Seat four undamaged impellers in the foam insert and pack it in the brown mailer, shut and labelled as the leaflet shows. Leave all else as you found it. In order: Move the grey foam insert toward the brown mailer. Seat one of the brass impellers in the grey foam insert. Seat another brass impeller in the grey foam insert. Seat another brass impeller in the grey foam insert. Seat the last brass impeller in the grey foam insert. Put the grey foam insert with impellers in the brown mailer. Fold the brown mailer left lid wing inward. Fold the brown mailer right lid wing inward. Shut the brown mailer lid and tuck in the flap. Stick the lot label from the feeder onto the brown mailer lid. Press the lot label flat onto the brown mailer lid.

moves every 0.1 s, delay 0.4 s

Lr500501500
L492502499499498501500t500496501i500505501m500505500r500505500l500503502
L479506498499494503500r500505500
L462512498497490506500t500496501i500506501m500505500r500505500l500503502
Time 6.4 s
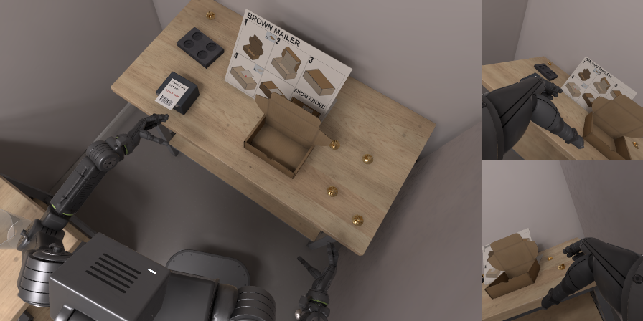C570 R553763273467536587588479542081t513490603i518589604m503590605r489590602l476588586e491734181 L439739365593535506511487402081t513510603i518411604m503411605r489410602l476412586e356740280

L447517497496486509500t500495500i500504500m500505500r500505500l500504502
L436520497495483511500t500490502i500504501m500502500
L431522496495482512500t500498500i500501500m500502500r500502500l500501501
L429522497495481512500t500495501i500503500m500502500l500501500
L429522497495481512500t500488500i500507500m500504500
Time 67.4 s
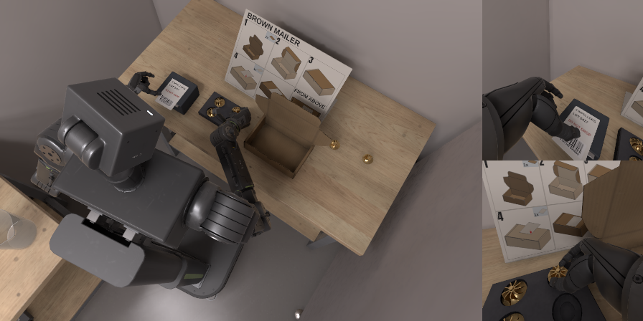C570 R494786405476572565594500535016t514519605i513556605m506538553r491536547l482535543e507756296 L422757416564572527538500408043t512498605i513423606m506463562r492466555l482467550e354746328

hold
Rt499513497
hold
hold
hold
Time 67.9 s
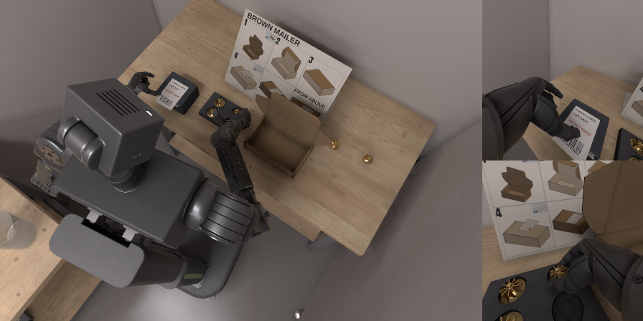C570 R494788405476572565594500535016t514518605i513556605m506538553r491536547l482535543e506756296 L422757416564572527538500408043t512498605i513423606m506463562r492466555l482467550e354746328

R501499499
R500497499
R499496500
R498497501
R498499501
R499501500
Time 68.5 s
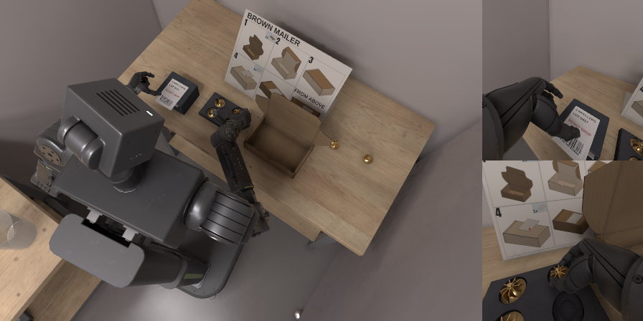C570 R494788405476572565594500535016t513519605i513556605m506538553r491536547l482535543e506756296 L422757416564572527538500408043t512498605i513423606m506463562r492466555l482467550e354746328

R500502499
R501502498
Rt502513497
hold
hold
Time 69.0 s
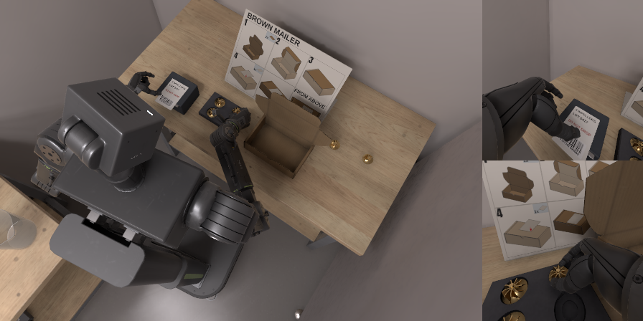C570 R494788405476572565594500535016t512519605i513556605m506538553r491536547l482535543e506756296 L422757416564572527538500408043t512498605i513423606m506463562r492466555l482467550e354746328

hold
Rt500506499i500494499
Rt499500500i500499500
Rt500499500i500501500
Rt500498500i501501500
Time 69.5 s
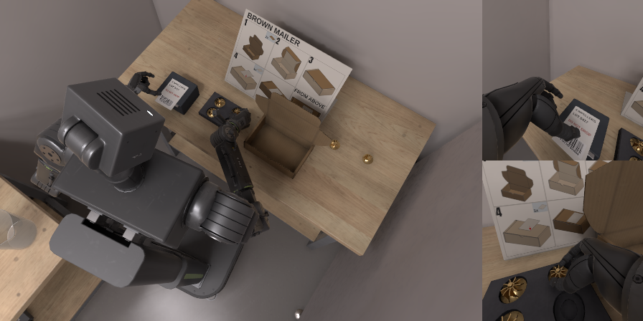C570 R494789405476572565594500535016t514519605i513556605m506538553r491536547l482535543e506756296 L422757416564572527538500408043t512498605i513423606m506463562r492466555l482467550e354746328

Rt500498500i500502500
Rt500497500i500502500
Rt500492500i500509500m500499504r500500502l500500502
R501499499t499486500i500514500m500498506r500499503l500499503
Ri500518499m500498506r500498506l500498505
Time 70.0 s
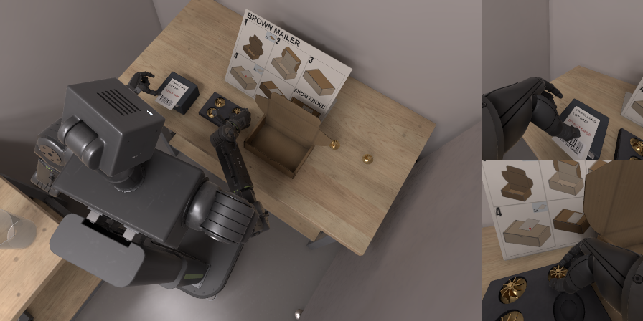C570 R494789405476572565594500535019t514517605i513558606m506538553r491536547l482535543e506756296 L422757416564572527538500408043t512498605i513423606m506463562r492466555l482467550e354746328

Rt499495500i500514499m499500505r500499503
Ri500505499m499500504l500500503
Rt500500499i500499500r500500502l501500501
R500498498i500497500m500500501l501500501
R500497499i500497501l501500501
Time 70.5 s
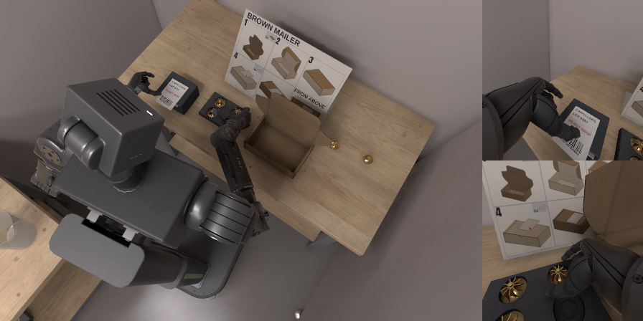C570 R494789405476572565594500535040t513504605i513575605m506536559r492534551l482533547e506756296 L422757416564572527538500408043t512498605i513423606m506463562r492466555l482467550e354746328

R500490499r500500502l500500501e504499501
R500479499t500501500i500499500l500500501e506499502
R505468493501500500500e512498495
R514461482503498499500e520497483
R526463469506497498500e531494467
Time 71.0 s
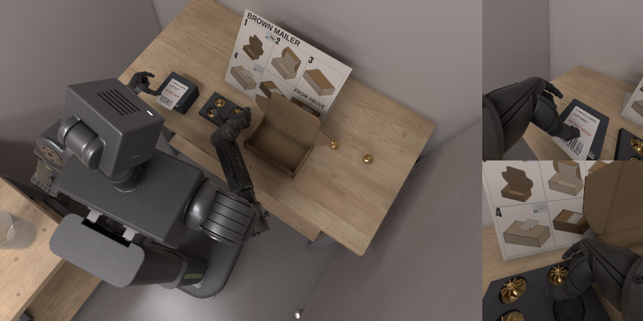C570 R494788405476572565594500535040t513503604i513575605m505536562r492534554l482533549e506756296 L422757416564572527538500408043t512498605i513423606m506463562r492466555l482467550e354746328

R537471457508496498500e540489451
R545479451508495498500e545482442
R549485448508495498500e547475437
R552489448508495498500e546468437
R553492449507495498500e544461439
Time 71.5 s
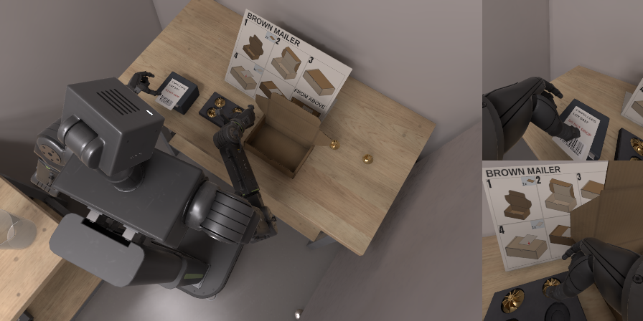C570 R499776400475570567593498537039t513504604i513574605m505536562r492534555l482533550e511755292 L422757416564572527538500408043t512498605i513423606m506463562r492466555l482467550e354746328

R554494451506495498500e540455442
R555495452505495498500e536451447
R557497454505495498500e530450452
R558498456504495499500e524451457
R559500459503496499500e516456463
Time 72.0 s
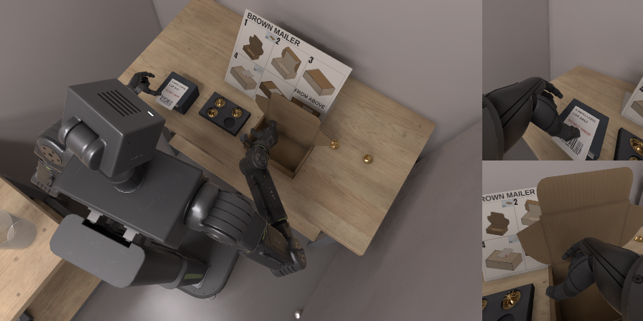C570 R518771380473564572590491542039t513504604i513574605m505536562r492534555l482533550e529745268 L422757416564572527538500408043t512498605i513423606m506463562r492466555l482467550e354746328

R561501461502496500500
R563503464501495500500
R565504467500495500500
R567506474499495501500
R569509482498494502500
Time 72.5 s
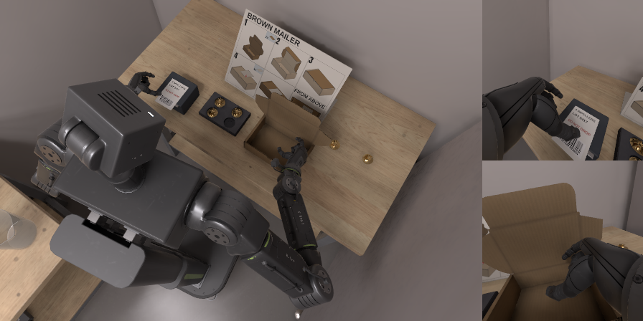C570 R541770362469560574587487547039t513504604i513574605m505536562r492534555l482533550e541726249 L422757416564572527538500408043t512498605i513423606m506463562r492466555l482467550e354746328

R567512497496494503500
R561514516495493504500
R552516533493494505500e533498557
R540519545493494504500e528504565
R527521542493496503500e518510560
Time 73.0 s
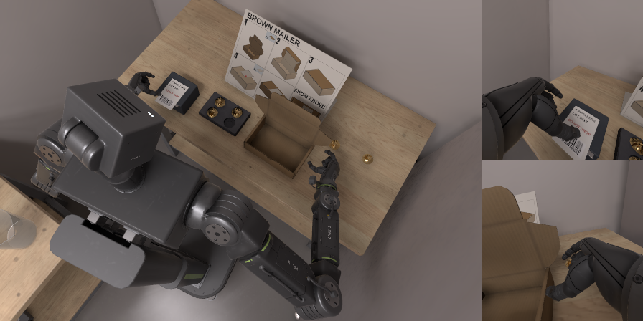C570 R567772351462560571583489554039t513504604i513574605m505536562r492534555l482533550e543717244 L422757416564572527538500408043t512498605i513423606m506463562r492466555l482467550e354746328

R515523530
R505520516497499500500
R500513506
hold
hold
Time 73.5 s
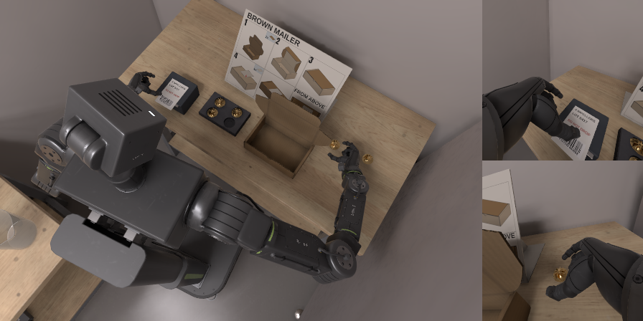C570 R585780364452561562579499562039t513504604i513574605m505536562r492534555l482533550e554719264 L422757416564572527538500408043t512498605i513423606m506463562r492466555l482467550e354746328

hold
R499500500
hold
R500502502t500506500i500494500
R501506505
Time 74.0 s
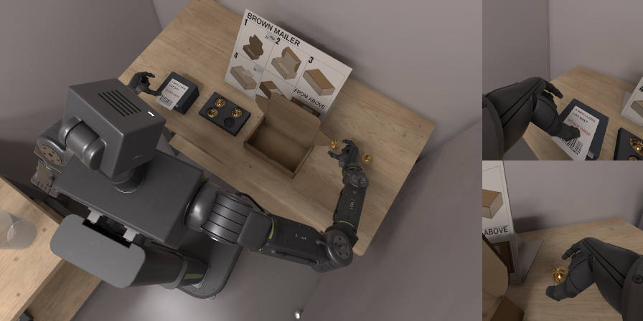C570 R585785367451563561578500562039t513504604i513574605m505536562r492534555l482533550e554722271 L422757416564572527538500408043t512498605i513423606m506463562r492466555l482467550e354745328

R502511509i500494500
R502514511t500504500i500495500
R502515512t500504500i500495500
R502516512i500495500
R502513510t500504500i500495500
Rt500504500i500495500
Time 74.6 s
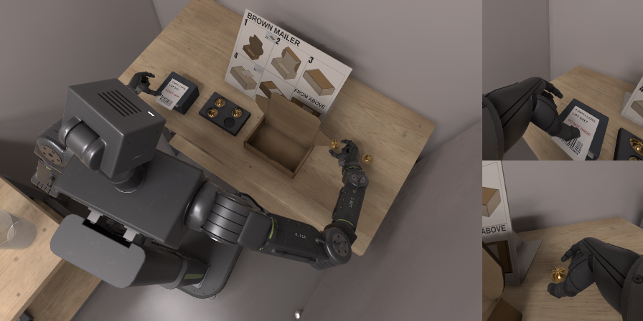C570 R586787368451563561578500562031t513510604i513569605m505536562r492534555l482533550e553724273 L422757416564572527538500408043t512498605i513423606m506463562r492466555l482467550e354746328

Rt500504500i500496500
Rt500504500i500496500
Rt500504500i500495500
hold
Rt499500500i500499500
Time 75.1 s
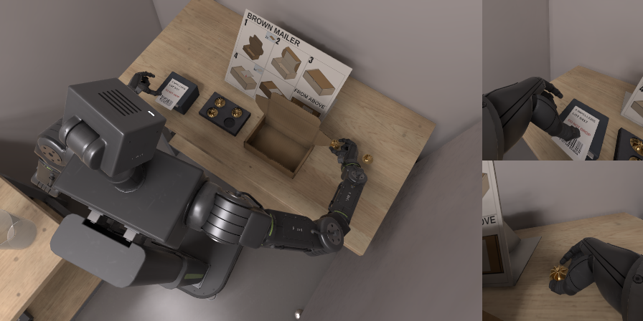C570 R587793372451563561578500562021t513515604i513561605m505536562r492534555l482533550e551729281 L422757416564572527538500408043t512498605i513423606m506463562r492466555l482467550e354745328

Rt500504500i500495499
Rt500509498i501490497m500500498r500500498l500500498
Rt501512498i502488497m500500497l501500498
Rr500500498
Rt501512497i501488497m500500497r500500498l501500498
Rr500500498
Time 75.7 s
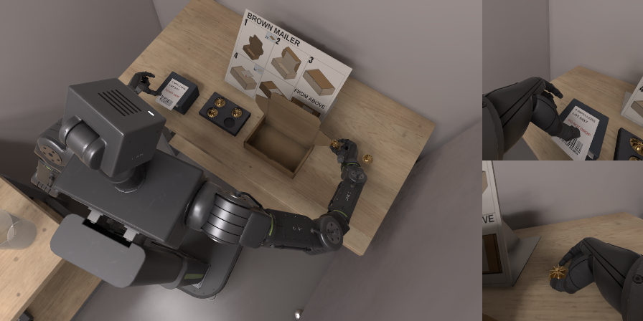C570 R587793373452563561578500562016t513519604i513557605m505536562r492534555l482533550e551729281 L422757416564572527538500408043t512498605i513423606m506463562r492466555l482467550e354745328

Rm500500497r500500498l500500498
Rr500500498l500500498
hold
Rm500500498r500500498l500500498
hold
hold
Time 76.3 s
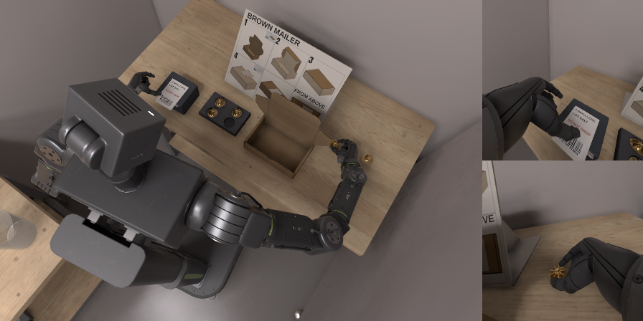C570 R587793373452563561578500562015t513519604i513556605m505536556r492534551l482533546e551729281 L422757416564572527538500408043t512498605i513423606m506463562r492466555l482467550e354745328

Rm500501499r500501499l500501499
R498499500
hold
hold
Rm500501499r499501499l500501499
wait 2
R499490499
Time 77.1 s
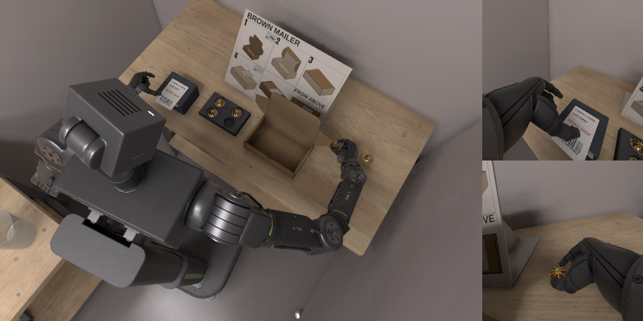C570 R587793373452563561578500562015t513519604i512556605m505537553r492535548l482534543e550729281 L422757416564572527538500408043t512498605i513423606m506463562r492466555l482467550e354745328

R499479498
R499466493
R497458484500501500500
R492462465500502500500
R486468449500504500500
R475474443500505501500
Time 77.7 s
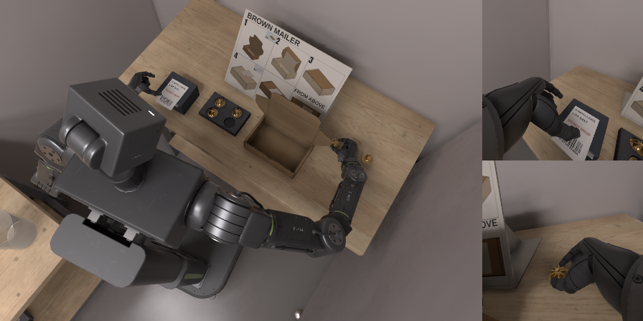C570 R587789373452563561579500562016t513519604i512556605m505538553r491535547l482535543e552727280 L422757416564572527538500408043t512498605i513423606m506463562r492466555l482467550e354745328

R464475446500505501500
R450475462500506500500
R439474479500506500500
R432476498501506500500
R429479511501505500500e493500489
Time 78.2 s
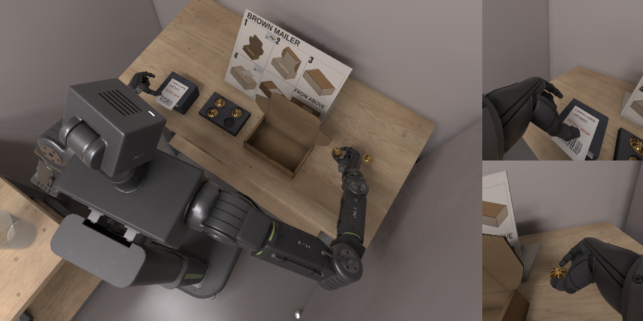C570 R583777357455563563582500558016t513519604i512557605m505538552r491535547l482535543e556713261 L422757416564572527538500408043t512498605i513423606m506463562r492466555l482467550e354745328

R429483522501505501500e496513502
R430487528500505501500
R432490532500505501500
R432493535500504500500
R432496537500503500500
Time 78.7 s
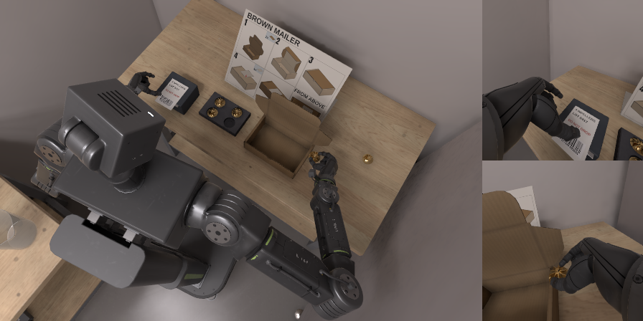C570 R559768353461563567586500550016t513519604i512556605m505538552r491535547l482535543e552706246 L422757416564572527538500408043t512498605i513423606m506463562r492466555l482467550e354746328

R432499538500503500500t500512498r500501500e468565536
R432501539500503500500e461565541
R433504540500503500500e454562545
R434508540500503501500e448557546
R434511539500504501500e443549546
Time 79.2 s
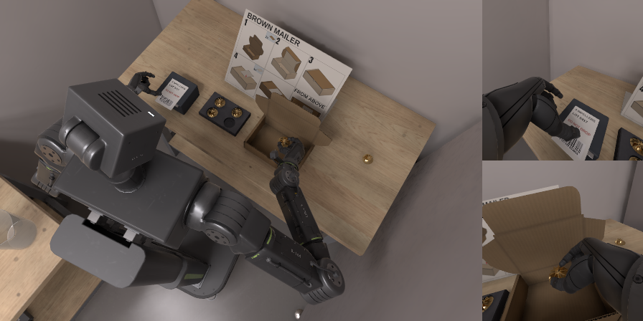C570 R533765366466563570590500544016t513519604i512557605m505538552r491535547l482535543e547722253 L422757416564572527538500408043t512498605i513423606m506463562r492466555l482467550e354746328

R434515537500504500500e440541545
R435518535501504500500e439533542
R441523531501503500500e444525536
R450527526500503500500e451518530
R466528517e466510520
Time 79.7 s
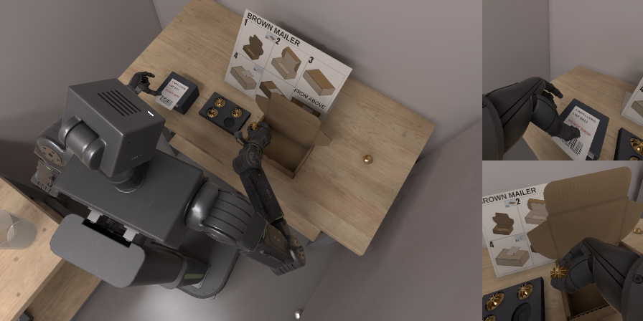C570 R507769382470563571592500539016t512519605i512556605m505538552r491536547l482535543e529746270 L422757416564572527538500408043t512498605i513423606m506463562r492466555l482467550e354746328

R481525509
R493518502
hold
hold
hold
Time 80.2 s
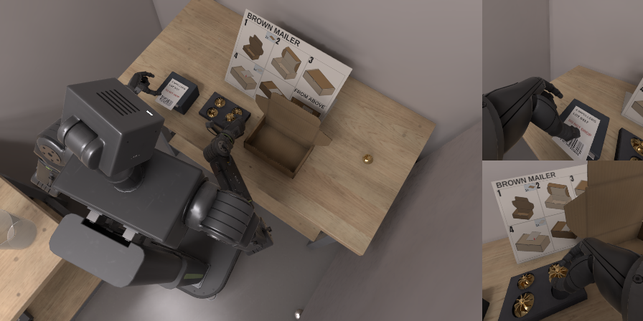C570 R487778394473563573594500535016t512519605i512556605m505538552r491536547l482535543e508756284 L422757416564572527538500408043t512498605i513423606m506463562r492466555l482467550e354746328

hold
hold
hold
hold
hold
hold
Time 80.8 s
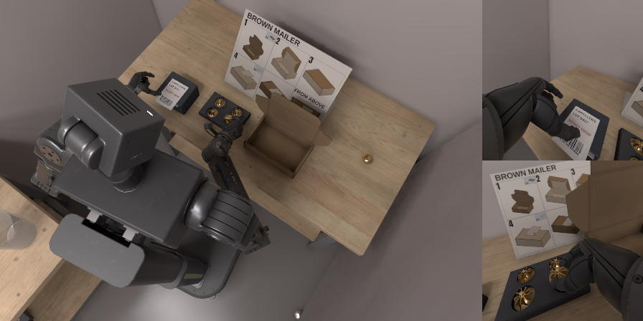C570 R486782394473563573594500535016t512519605i512556605m505538552r491536547l482535543e506756285 L422757416564572527538500408043t512498605i513423606m506463562r492466555l482467550e354746328

R502505498500500502500
R503510498499500504500
R503513498499500505500
R503513498499500504500
R502512498
R501510498
R500507499
R500504499
hold
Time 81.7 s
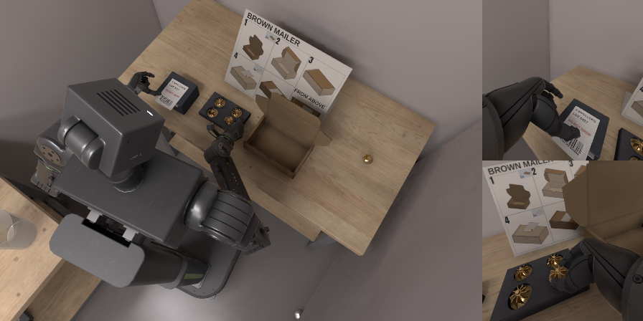C570 R487785394470563572594504535016t512519605i512556605m505538552r491536547l482535543e506756284 L422757416564572527538500408043t512498605i513423606m506463562r492466555l482467550e354746328

hold
Rt502512497
hold
Rt502509498i502491498 L501500499
R500499499t500503500i500497500 L508503501497500498500
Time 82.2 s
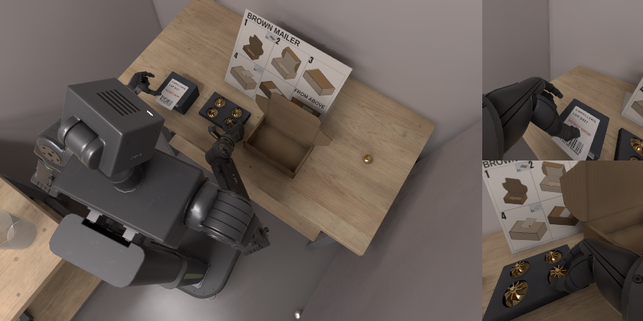C570 R487788394470563572594505535016t512519605i512556605m505538552r491536547l482535543e506756284 L422757416564572527538500408043t512498605i513423606m506463562r492466555l482467550e354746328

R500498499t499499500i500501500 L516506503493500495500
R500497499i500501500 L526510506488500492500
R500494499t500498500i500502500 L533514508484500490500
R500484499t500498500i500502500 L538517509481500488500
R499472501499500501500t500495500i500506500m500499501r500499501l500500501e506499504 L540517510481500488500
